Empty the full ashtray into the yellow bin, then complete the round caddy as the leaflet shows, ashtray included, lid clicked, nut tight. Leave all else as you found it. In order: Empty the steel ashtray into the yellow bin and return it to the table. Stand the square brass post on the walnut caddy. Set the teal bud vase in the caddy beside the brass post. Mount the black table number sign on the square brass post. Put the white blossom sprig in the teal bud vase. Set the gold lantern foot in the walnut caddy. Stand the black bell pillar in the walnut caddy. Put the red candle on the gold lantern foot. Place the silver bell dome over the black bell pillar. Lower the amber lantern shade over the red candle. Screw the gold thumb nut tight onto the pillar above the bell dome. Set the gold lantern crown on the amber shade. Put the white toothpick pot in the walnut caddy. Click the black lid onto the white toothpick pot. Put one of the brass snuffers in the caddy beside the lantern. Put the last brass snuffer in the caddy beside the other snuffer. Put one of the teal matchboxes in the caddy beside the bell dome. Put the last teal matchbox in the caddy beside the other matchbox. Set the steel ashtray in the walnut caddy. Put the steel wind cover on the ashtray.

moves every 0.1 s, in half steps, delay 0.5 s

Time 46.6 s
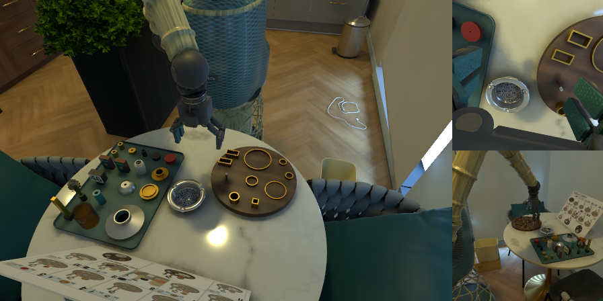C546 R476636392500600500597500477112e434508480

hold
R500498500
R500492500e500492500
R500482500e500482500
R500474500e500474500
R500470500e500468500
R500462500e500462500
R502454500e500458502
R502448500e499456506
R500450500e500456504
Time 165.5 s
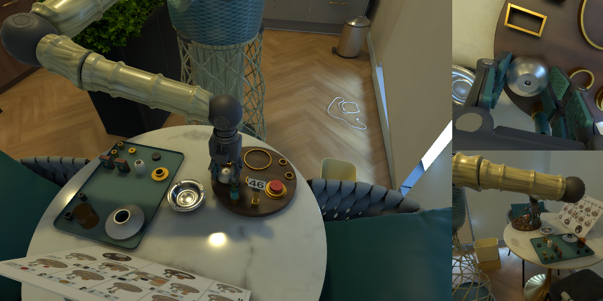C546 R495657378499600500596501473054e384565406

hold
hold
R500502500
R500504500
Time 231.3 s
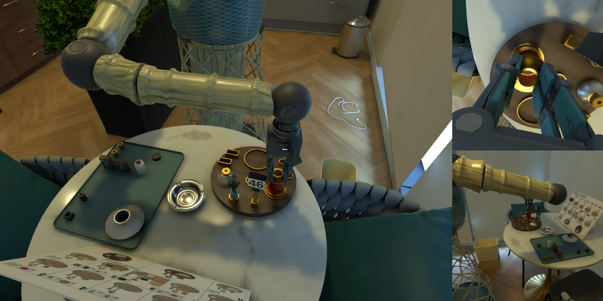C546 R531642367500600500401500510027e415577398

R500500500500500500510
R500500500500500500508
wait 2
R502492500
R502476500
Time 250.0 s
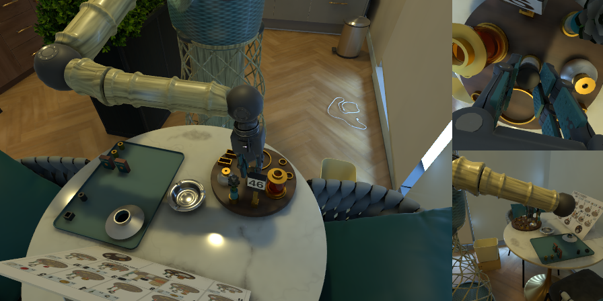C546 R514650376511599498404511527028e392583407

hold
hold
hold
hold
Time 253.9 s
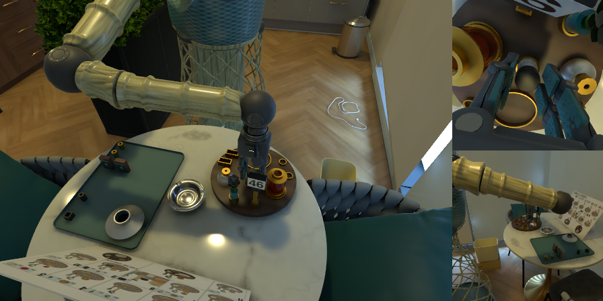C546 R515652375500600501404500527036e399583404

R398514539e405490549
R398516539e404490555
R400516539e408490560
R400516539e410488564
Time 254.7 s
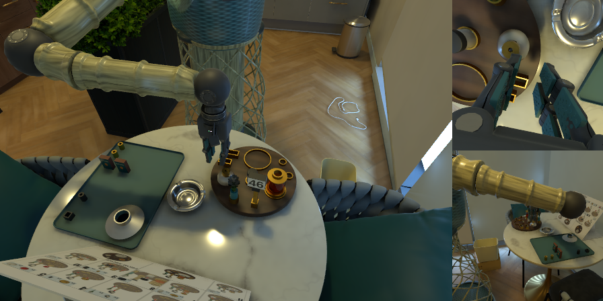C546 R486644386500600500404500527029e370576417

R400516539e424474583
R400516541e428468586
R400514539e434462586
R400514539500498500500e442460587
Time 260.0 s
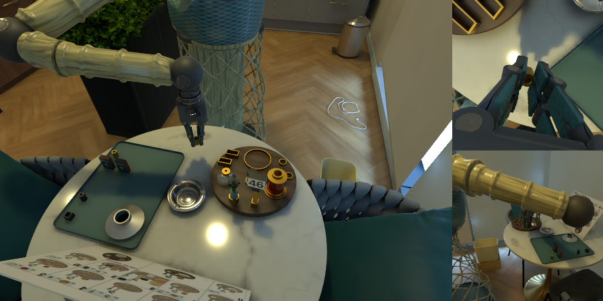C546 R477647407499600501404500474013e362577424

R598508465498480500500e594508459
R594508460498480498500e594506464
R594510459498480498500e591508470
R591510454498480498500e591506474
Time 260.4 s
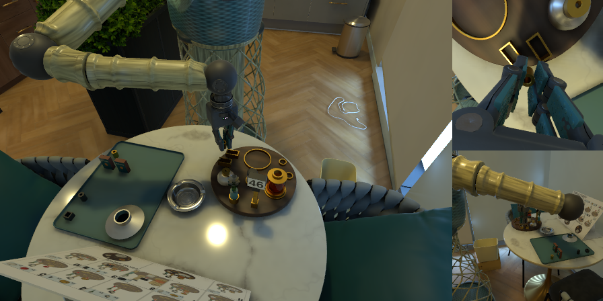C546 R499648401500600501409500459013e382581411

R589512452498480498500e593502476
R580510455498482498500e582502481
R568510462498484500500e569504488
R547508472498488500500
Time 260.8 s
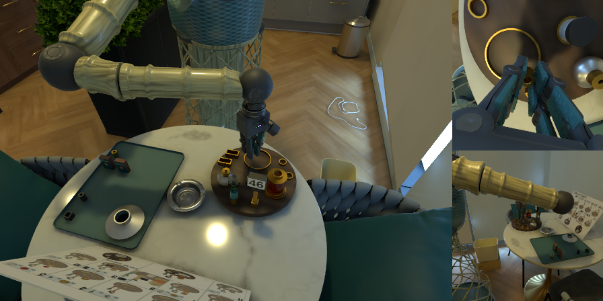C546 R520650393499600501416500445013e403583403

R530504481498492498500
R515502491
R504500498500500500500
R498500500
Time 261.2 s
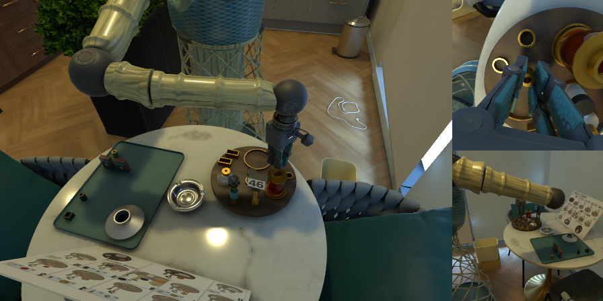C546 R538652383500600501425500434013e422583399

hold
hold
hold
hold
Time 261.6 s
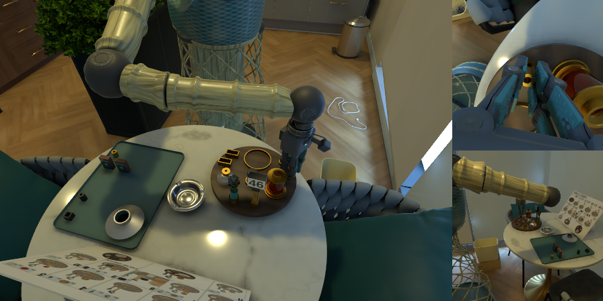C546 R544653380500600500428500430013e426583398

R500498500
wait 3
R500502500
R500506500498500500500
R500508500
R500508500
R500506500
R500506500
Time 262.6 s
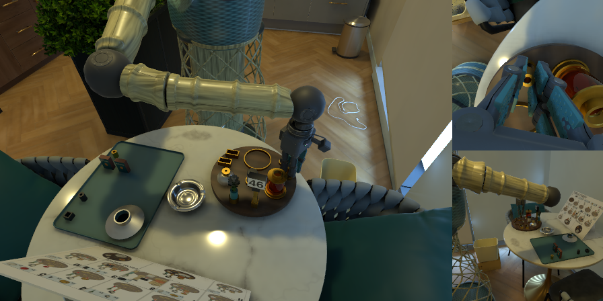C546 R544653380500600501428500430013e426583398

R500506500
R502506500
R502504500
R500506500
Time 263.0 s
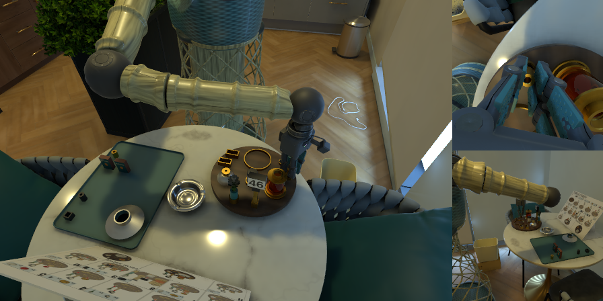C546 R544655380500600500428500430013e426584398

R500508500
R500510500
hold
hold
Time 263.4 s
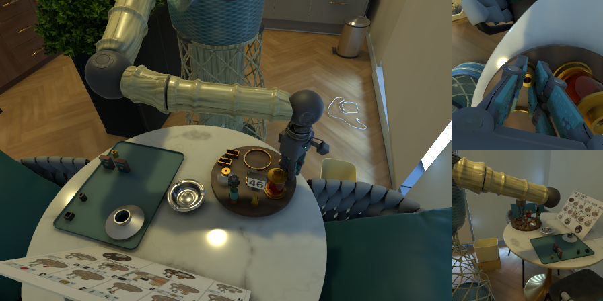C546 R544656380500600500428500430013e426584399

hold
R500502500
hold
R500502500500500502510
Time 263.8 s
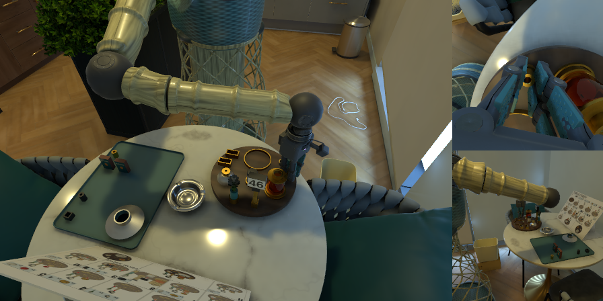C546 R544658380500600500428500430013e426585399

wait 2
R500500502
R500496502
R500484500
R500466500
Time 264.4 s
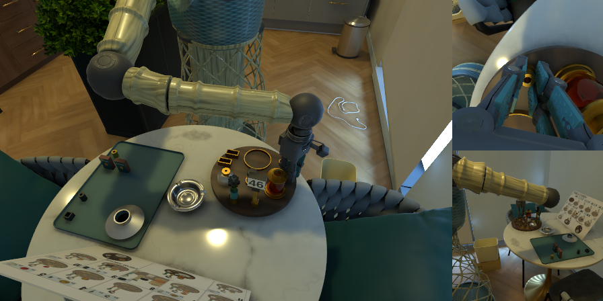C546 R544658380499600500428499430019e427585399

R498444502e491476493
R492428503e485470493
R465422505500496500500e460468496
R439432512500492500506
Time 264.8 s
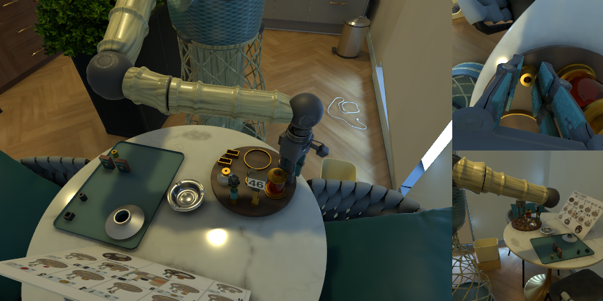C546 R544658380499600500428499430024e427585399

R414460518500490500500
R400484521502490500500
R394506520502490500500e395496528
R394514520502490500500e396500535
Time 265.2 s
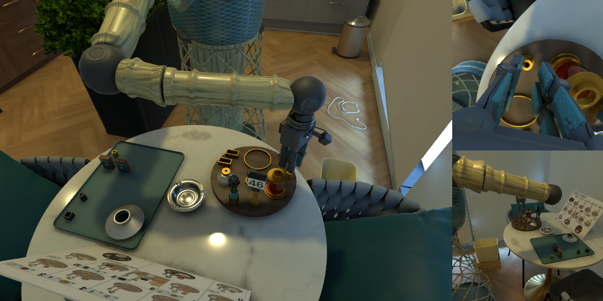C546 R541643380499600499429499430024e422578397

R393518522502488502500e402496537
R393516522502488502500e402492541
R397518523502490500500e405492545
R394518520502490500500e403488551
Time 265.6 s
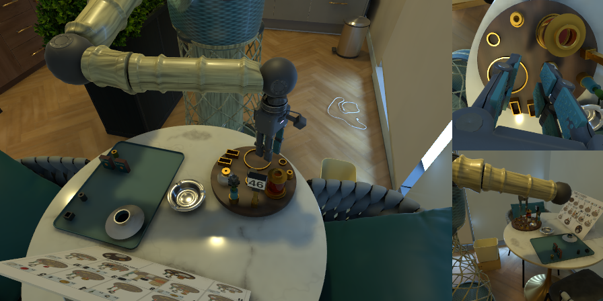C546 R520638384500600499434499424030e401574401

R396516520500488500500e406488556
R395516522500488502500e408488560
R395516522502490502500e414486562
R398516521502490500500e416482567
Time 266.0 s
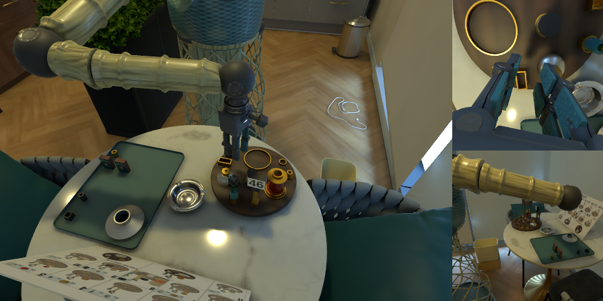C546 R500641389500600500440500420030e385573407

R398516521500490500500e421480569
R396516520500490502500e423480573
R397516523502488500500
R396516520502490500500
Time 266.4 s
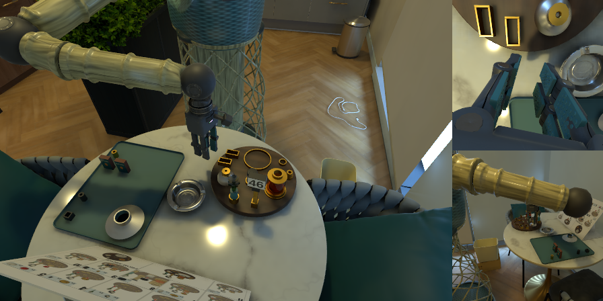C546 R474645394500600500448500415030e359570423

R396516520500490502500
R398514521500490502500
R397514523500490500500
R395516522500488500500
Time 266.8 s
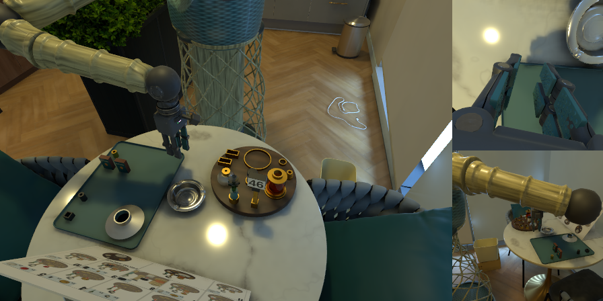C546 R455648398500600500454500411030e346566435

R395516522502488500500
R400514521502490502500
R406512517500490502500
R420512517500492500500
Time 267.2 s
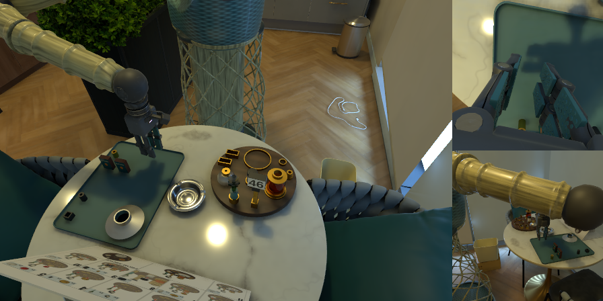C546 R429652403500600500462500407030e328558458

R441508513500494500500
R463506509
R484502503
hold
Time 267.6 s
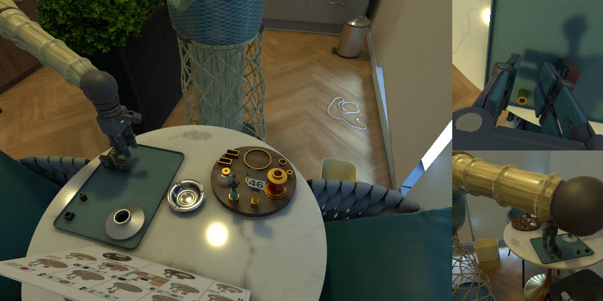C546 R407656407500600501470500405030e320551475

hold
hold
hold
hold
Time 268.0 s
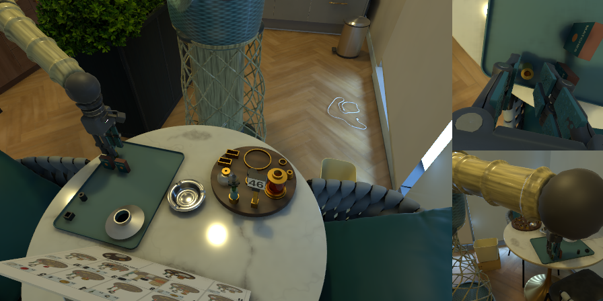C546 R398657409500600501473501404030e317548481

R504498502
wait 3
R500510500
R500522500
R502526500
R502522500
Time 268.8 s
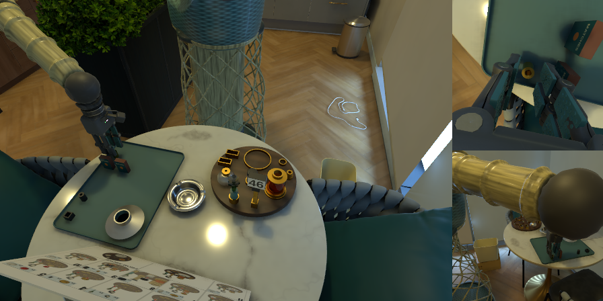C546 R398657410500600501473501404030e317548482

R500512500
hold
hold
R502498500500498500480
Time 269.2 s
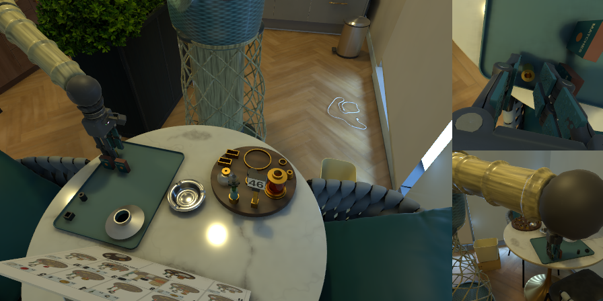C546 R398660410500600501473501404030e317549481

hold
hold
hold
R500500500500500500494
hold
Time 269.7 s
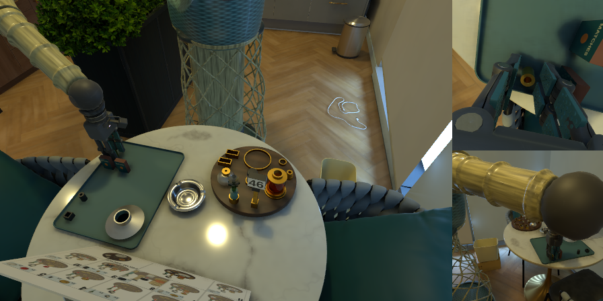C546 R398663410500600501473501404030e318550480

hold
hold
R500496500
R500482500
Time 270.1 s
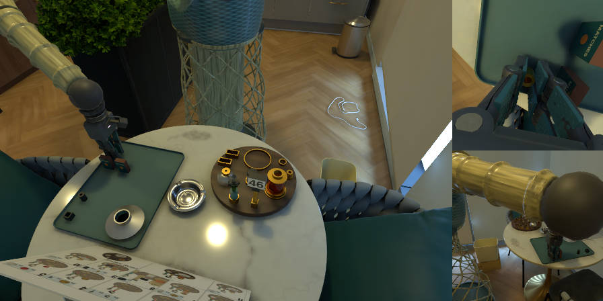C546 R398663409500600501474501404013e318550480

R504466500
R514444499
R531432495
R564442486
R590464478e526526434
R605484478e536540417
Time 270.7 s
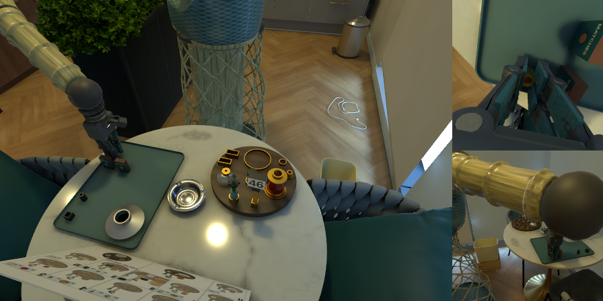C546 R398660409500600501474501404013e317549481

R606498480500502500500e542540412
R607498478
R609498476
R611500476
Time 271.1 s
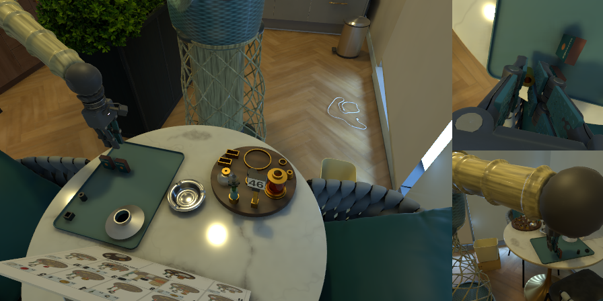C546 R405649408500600500474500404013e318548479

R609500476e569536410
R608498478e572536414
R607500478e576532419
R607498478e577528423
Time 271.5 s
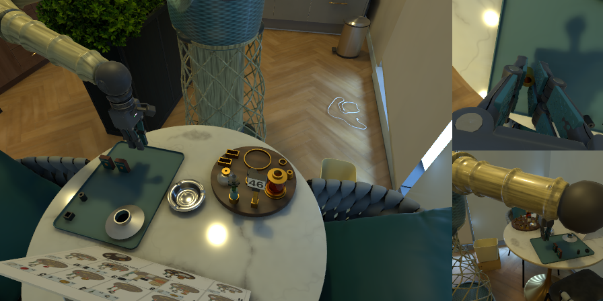C546 R430647402500600501473500404013e330558454

R607500478e583528425
R608500480e589526428
R608502482e588522434
R608502488e592524440
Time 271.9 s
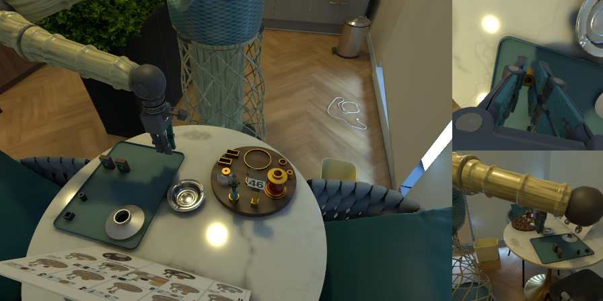C546 R454647397499600501473501404013e346565435

R607504492e596524445
R609504494e593522450
R609506498e597522455
R610508502e598522459
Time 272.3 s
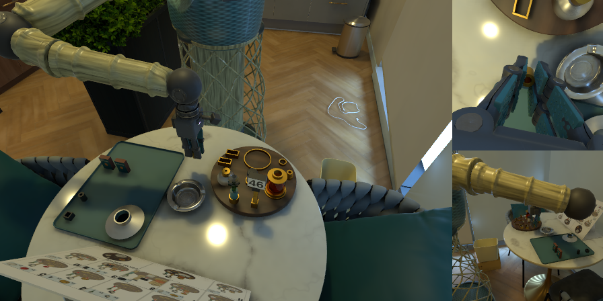C546 R477647392499600501473501404013e365571419

R608510506e600522465
R608512510e599522471
R605512514e597518475
R597512515e590518480
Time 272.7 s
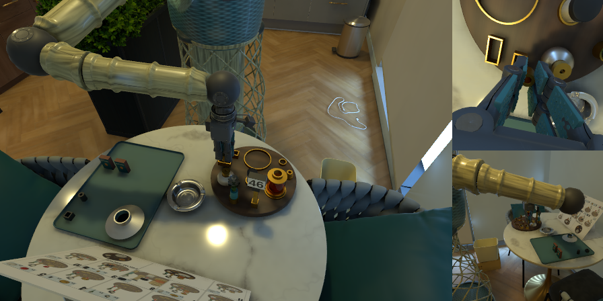C546 R500648390499600501473501404013e386576408

R581510514e578516487
R559508510e557512493
R540504506
R518502504
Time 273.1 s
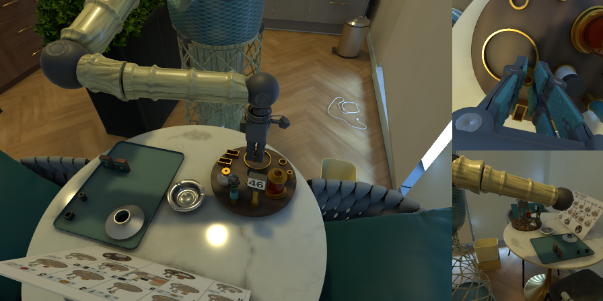C546 R524651391499600501473500404013e408581401

R506500503
hold
hold
hold
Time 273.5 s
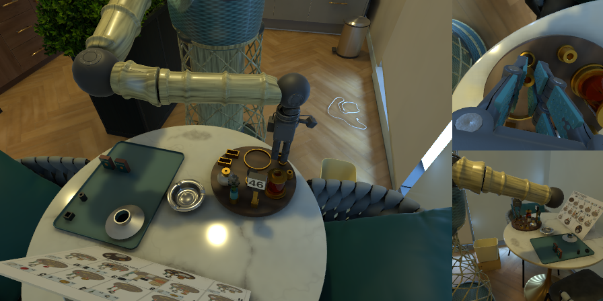C546 R539653394499600500473500404013e420583399

hold
R498500500
hold
R498500500
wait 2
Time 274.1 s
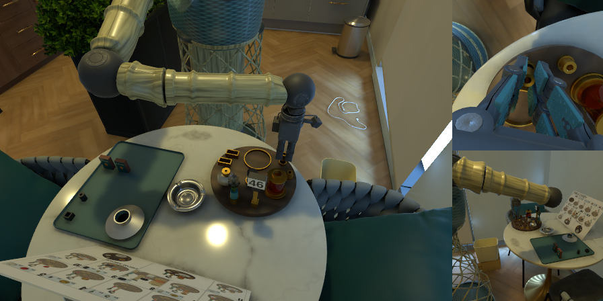C546 R542653394500600500473500404013e422583399

R502502500
R502506500
R500508500
R500508500
R500506500
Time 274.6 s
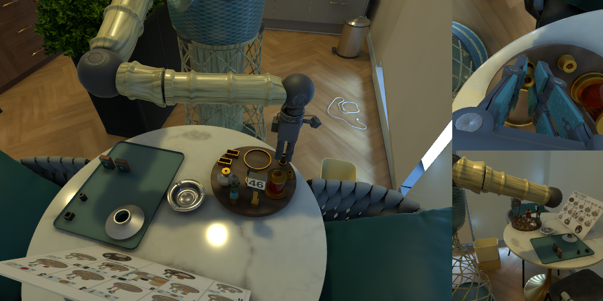C546 R541653394500600500473500404013e422583399

R502506500
R502506500
R500506502
R500504500
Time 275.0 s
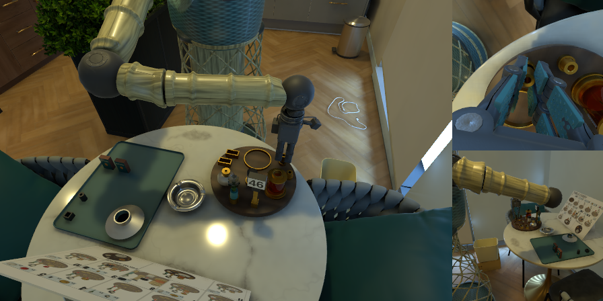C546 R541655394500600500473500404013e422584399

R500506500
R500508500
R500510500
hold
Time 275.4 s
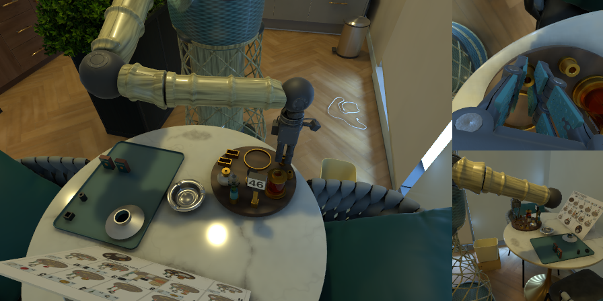C546 R541656394500600500473500404013e422584399

hold
R500502502500500500510
hold
R500500500
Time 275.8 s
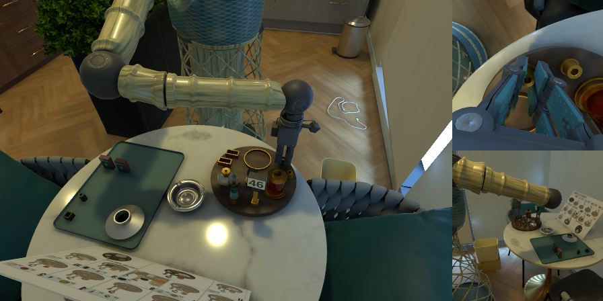C546 R541658394500600500473500404013e422585399

hold
R500496500
R500484500
R498468500e494490497
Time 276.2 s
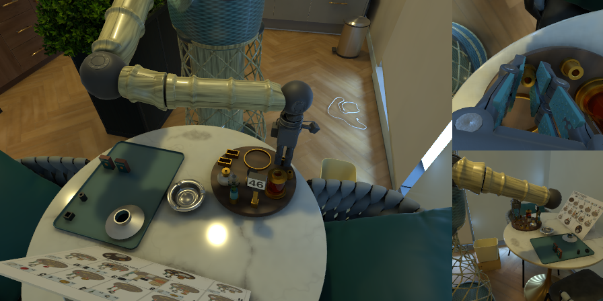C546 R541658394500600500473500404023e422585399

R484456501e480484498
R464452501500500500504e464476499
R434466500e433478506
R408486499e412484516
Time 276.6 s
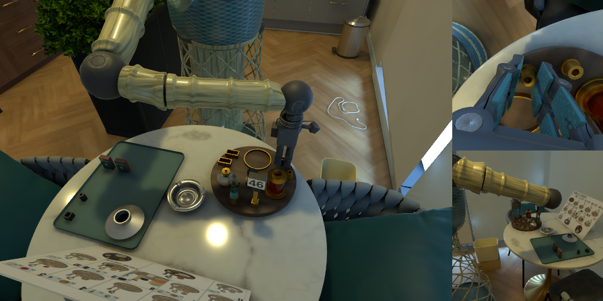C546 R541657394500600500473500404023e422584399

R396498498e399488525
R394502498e399490531
R394504500e400488535
R396502500e404484537
